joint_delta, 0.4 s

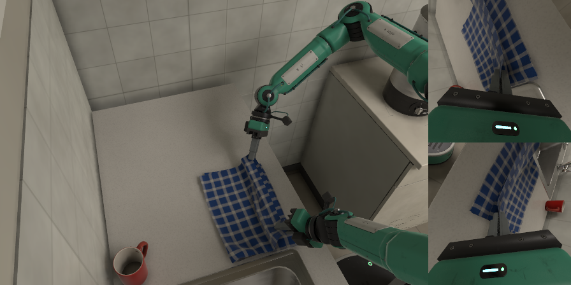R joints -22 87 -9 101 -51 36 23, 480 -483 69, 40 56 -73, 55 50 67, 3. L joints 104 -15 -139 98 20 -31 36, 503 -210 70, 39 -55 -74, -53 52 -67, 3. Torso joints 792. Camera 835 175 973, -21 -63 -75, -95 31 1

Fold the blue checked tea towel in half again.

R776404415432389725759498 L502598570471586619476502
